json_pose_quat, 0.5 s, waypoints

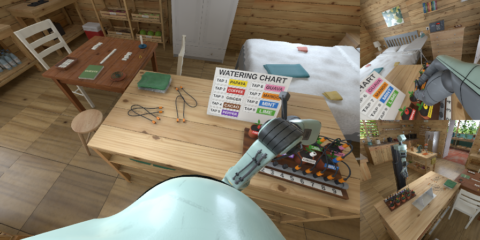R 518 -292 1144, 75 -1 -66, -1 -100 1, 0, tips 16 44 147, 22 69 149, 8 54 75, -14 52 67. Base. Camera 102 18 1575, 59 15 -79, 25 -97 0
{"arm": {"position": [0.518, -0.292, 1.144], "rotation": [0.007, 0.911, -0.002, 0.412], "gripper": 0.000, "thumb": [0.016, 0.044, 0.147], "index": [0.022, 0.069, 0.149], "middle": [0.008, 0.054, 0.075], "ring": [-0.014, 0.052, 0.067]}, "base": [0.000, 0.000, 0.000]}

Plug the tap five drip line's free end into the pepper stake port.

{"arm": {"position": [0.520, -0.297, 1.154], "rotation": [0.007, 0.904, -0.006, 0.427], "thumb": [0.022, 0.067, 0.139], "index": [0.026, 0.046, 0.140]}}
